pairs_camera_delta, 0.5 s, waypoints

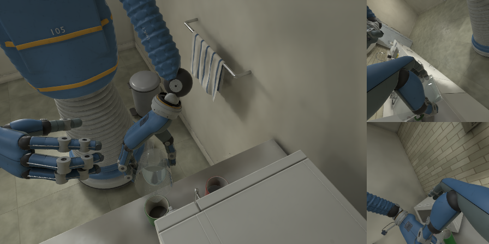R -256 34 632, 83 -10 55, 55 33 -77, 154, tips 26 -17 196, 37 167 199, 7 168 200, -22 168 194. L -104 145 857, 19 85 49, 97 -23 1, 98, tips 28 -11 198, 37 -134 200, 7 -136 199, -22 -138 193. Camera 882, 0 -63 -78

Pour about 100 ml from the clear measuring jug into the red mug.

R: position x=+0 y=+0 z=+0 rotation rx=-0.1 ry=+0.0 rz=+0.0 | L: position x=+0 y=-1 z=+0 rotation rx=-0.1 ry=+0.0 rz=+0.0 grip=-15 thumb thumb_x=+0 thumb_y=-34 thumb_z=-3 index index_x=+0 index_y=+18 index_z=-1 middle middle_x=+0 middle_y=+10 middle_z=-1 ring ring_x=+0 ring_y=+4 ring_z=+0
